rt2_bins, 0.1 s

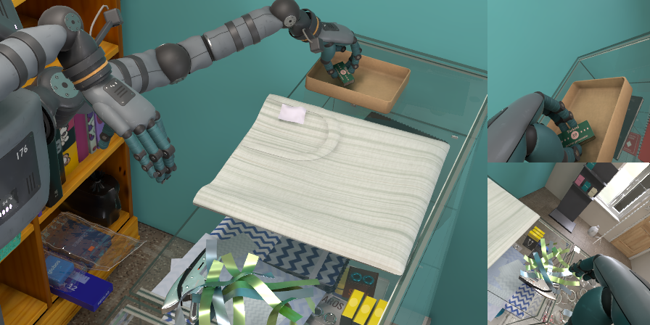R 319 60 1224, 0 0 -100, 100 0 0, 96, tips 15 -12 123, 21 106 124, 4 106 125, -13 107 122, -28 104 102. L 419 733 1029, 14 21 -97, -63 -73 -25, 22, tips 15 -28 124, 24 -65 125, 6 -65 125, -10 -43 56, -22 -42 51. Camera 862 -734 2009, -32 70 -64, 89 45 4

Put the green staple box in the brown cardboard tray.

0 128 128 128 128 128 128 0 128 128 128 128 128 128 128 128 128 128 128 128 128 128 128 128 128 122 128 128 128 236 128 128 128 128 128 128 128 128 128 128 128 128 128 128 128
